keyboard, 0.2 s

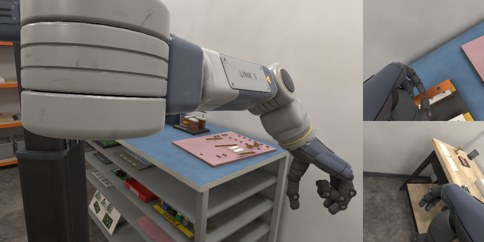R 253 253 412, 1 100 -1, 100 -1 -3, 49, tips 15 14 125, 24 79 126, 6 78 125, -10 40 66, -21 40 60. L 116 315 1445, -5 98 -21, -73 -18 -66, 3, tips 18 -34 107, 19 -58 108, 6 -45 63, -10 -43 56, -22 -41 51. Base. Camera 428, 1 25 97, 100 -4 0

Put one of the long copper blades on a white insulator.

L> f2 k1 q1 j3 x3
